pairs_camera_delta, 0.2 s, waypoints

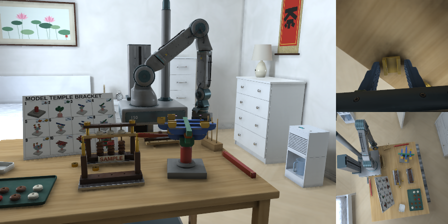R 192 119 1596, -2 98 20, -87 -11 48, 44. Base. Camera 1217, 1 -98 -20

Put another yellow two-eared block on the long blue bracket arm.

position x=+0 y=+8 z=+2 rotation rx=+0.0 ry=+0.0 rz=-0.1 | base forward=+0 left=+0 turn_left=+0.0
